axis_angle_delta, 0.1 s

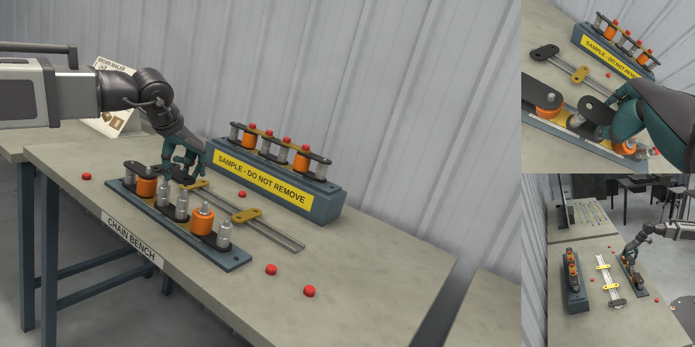R 671 -69 976, 1 9 -100, 100 2 1, 15, tips 13 22 124, 20 75 124, 5 29 74, -13 74 120, -28 85 105. Base. Camera 178 -720 1311, 73 59 -35, 68 -71 21

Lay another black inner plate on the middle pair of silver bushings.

position: -0.3 -0.4 -1.0; rotation: 0.10 0.09 0.99 3.9; gripper: 0.0; thumb: -0.2 3.1 -1.0; index: 0.0 -1.4 -0.1; middle: 0.0 0.0 0.0; ring: 0.2 -1.9 -0.5; little: 0.0 0.0 0.1
base: 0.0 0.0 0.0
